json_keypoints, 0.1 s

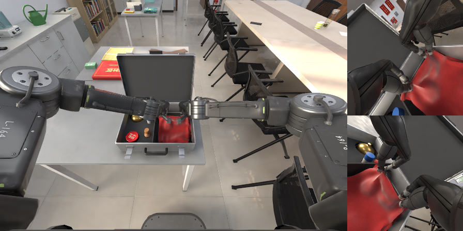R 576 -48 897, 16 0 -99, 92 37 14, 0, tips 9 30 105, 20 38 104, 5 43 107, -8 36 47, -18 35 43. L 578 43 897, 15 0 -99, -91 38 -14, 0, tips 13 -29 106, 17 -41 105, 7 -41 106, -8 -36 47, -18 -35 43. Base. Head 0 50. Camera 132 0 1422, 64 0 -77, 0 -100 0
{"right": {"points": [557.2, -47.8, 1016.0, 566.8, -52.0, 896.0, 585.2, -44.6, 898.9], "thumb": [9.2, 30.0, 105.5], "index": [19.9, 38.3, 104.3], "middle": [5.4, 43.3, 107.3], "ring": [-8.2, 35.8, 47.2], "little": [-18.2, 34.8, 42.8]}, "left": {"points": [559.3, 42.4, 1015.2, 568.7, 46.6, 895.2, 586.9, 38.9, 898.1], "thumb": [12.9, -28.8, 106.1], "index": [17.4, -41.2, 105.1], "middle": [6.8, -40.7, 106.5], "ring": [-8.2, -35.9, 47.3], "little": [-18.1, -34.6, 43.0]}, "base": [0.0, 0.0, 0.000], "head": [0.000, 0.871]}

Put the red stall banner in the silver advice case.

{"right": {"points": [571.9, -48.0, 1001.0, 585.5, -52.1, 881.4, 603.8, -44.8, 885.0], "thumb": [15.0, 56.7, 94.7], "index": [15.9, 28.3, 99.7], "middle": [3.9, 29.3, 99.3], "ring": [-8.3, 35.9, 47.0], "little": [-17.6, 34.0, 43.4]}, "left": {"points": [573.8, 43.2, 1001.2, 587.2, 47.4, 881.6, 605.4, 39.8, 885.1], "thumb": [14.9, -57.9, 94.0], "index": [16.3, -28.9, 99.2], "middle": [3.1, -28.2, 98.9], "ring": [-8.3, -36.1, 47.2], "little": [-17.4, -33.8, 43.6]}, "base": [-0.2, -0.1, -0.001]}
